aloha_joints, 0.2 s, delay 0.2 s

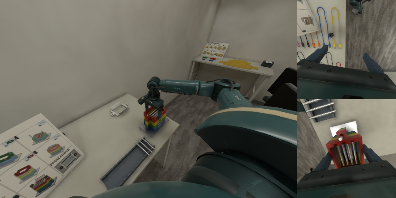R joints 67 64 -75 102 -100 86 -65, 444 -336 129, 0 1 -100, 98 21 0, 91. L joints 91 138 -85 140 -86 94 -88, 131 459 227, 0 0 -100, -100 0 0, 110. Torso joints 440. Base. Head -36 37. Camera 99 -51 582, 64 -47 -61, -59 -81 0
[1.596, 2.415, -1.490, 2.450, -1.509, 1.645, -1.539, 1.00, 1.170, 1.120, -1.310, 1.775, -1.752, 1.503, -1.141, 0.83, 0.440, 0.000, 0.000, 0.000, -0.628, 0.650]

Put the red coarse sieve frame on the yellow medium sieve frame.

[1.596, 2.415, -1.490, 2.450, -1.508, 1.646, -1.539, 1.00, 1.168, 1.122, -1.311, 1.779, -1.754, 1.500, -1.137, 1.00, 0.440, 0.000, 0.000, 0.000, -0.628, 0.650]
